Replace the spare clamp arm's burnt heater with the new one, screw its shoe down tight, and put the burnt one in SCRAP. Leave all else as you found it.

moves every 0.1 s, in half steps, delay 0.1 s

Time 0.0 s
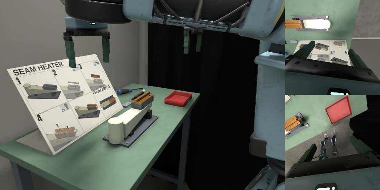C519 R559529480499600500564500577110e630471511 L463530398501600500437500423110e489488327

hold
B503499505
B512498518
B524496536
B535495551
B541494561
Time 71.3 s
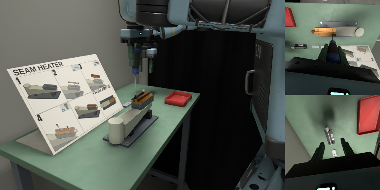C519 R506562523500600500589500455052e581493518 L495538439500600500437500423029e511490364

L500510500
hold
hold
hold
L498508498500452500500
L498508498500404500500
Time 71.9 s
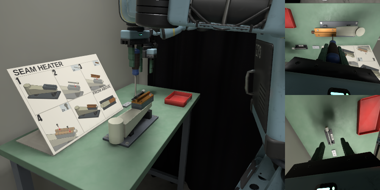C519 R506562523500600500589500455052e581493518 L495539439500600501436500423029e511491364

L498508496500386498500
L500508496500386498500
L500508496500386500500
L502508496500384500500
L502508496500384498500e498494496
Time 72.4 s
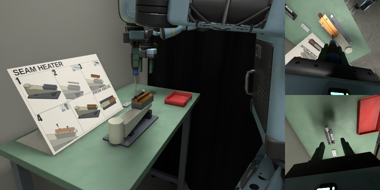C519 R506562523500600500589500455052e581493518 L495539438500600501528501404029e511490363

L502508498500386498500
L502508498500384498500
L504508498500384500500
L504508498500382500500
L502508500502384498500
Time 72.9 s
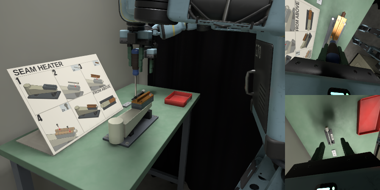C519 R506562523500600500589500455052e581493518 L496539438500600500598501479029e511489362

L502508500502386498500
L502508502500384498500
L502508502500384500500
L502508502500384500500
L502508502502384500500
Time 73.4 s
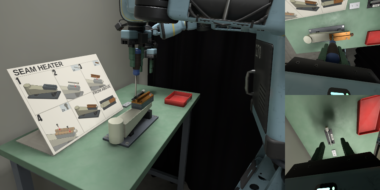C519 R506562523500600500589500455052e581493518 L497539438500600500565500576029e511488362

L500508502502386498500
L498508504500384498500
L500508504500384498500
L500508502500386500500
L498506502500392500500
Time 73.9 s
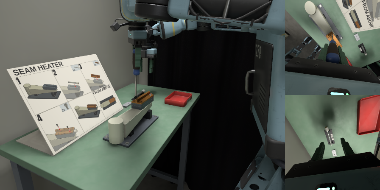C519 R506562523500600500589500455052e581493518 L497539439500600500465500594029e511487363

L498500502500432500500
L500492500500482500500
L500488498500542500500
L502490498500588500500
L502498498498606500500
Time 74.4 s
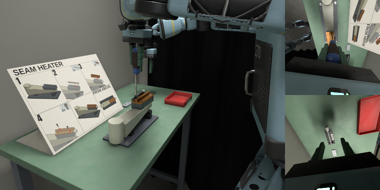C519 R506562523500600500589500455052e581493518 L497538439500600500434500575029e511486363

L500502498498610502500
L500502498500612502500
L500500496500612500500
L498500496498610500500
L498500498498612500500
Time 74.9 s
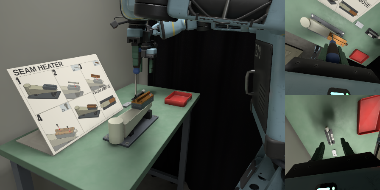C519 R506562523500600500589500455052e581493518 L497537439500600501530500595029e511487362

L498500498498614500500
L498500498500612500500
L498500498500610500500
L498500500498610502500
L496500502498614502500
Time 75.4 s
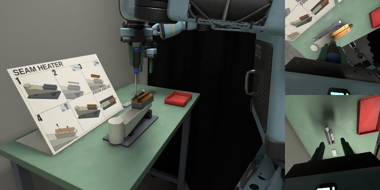C519 R506562523500600500589500455052e581493518 L496537438500600500598500522029e511488362

L498500502498614500500
L498502500500612500500
L498500502500612500500
L496500502498612500500
L498500502498612500500
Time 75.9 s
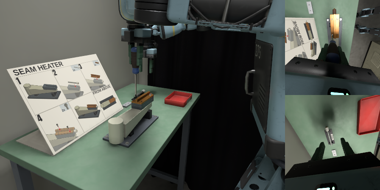C519 R506562523500600500589500455052e581493518 L496537438500600501566501425029e511489362

L500500502498612502500
L500500504498612502500
L502500504498612500500
L502500502498606500500
L500502502500572500500
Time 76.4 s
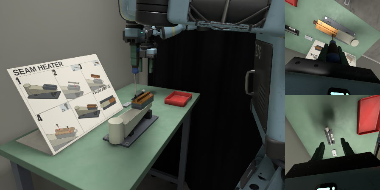C519 R506562523500600500589500455052e581493518 L495537439500600500468500405029e511490364

L500506500500536500500
L500510500500514500500
L500514500
hold
hold
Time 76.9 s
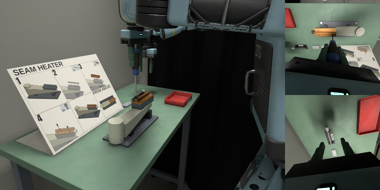C519 R506562523500600500589500455052e581493518 L495539439500600500436500423029e511491364

hold
hold
L498508498500452500500
L498508496500406498500
L498508496500388498500
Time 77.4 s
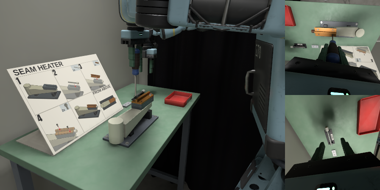C519 R506562523500600500589500455052e581493518 L495539439500600500447500415029e511491364

L500508496500386498500
L500508496500384500500
L502508496500382500500
L502508496500384500500
L502508498500384498500
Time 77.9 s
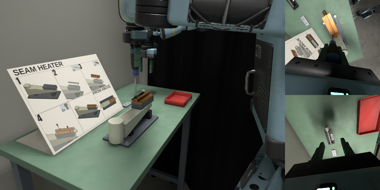C519 R506562523500600500589500455052e581493518 L495539438500600500548501412029e511491363

L502508498502384498500
L502508498502384498500e500494496
L502508500500384498500
L504508500500384500500
L504508500500384500500
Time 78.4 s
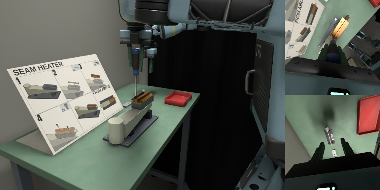C519 R506562523500600500589500455052e581493517 L496539438500600501600500500029e511489362

L502508500502384498500
L502508502502384498500
L502508502500384500500
L502508504500386500500
L500508504500384498500
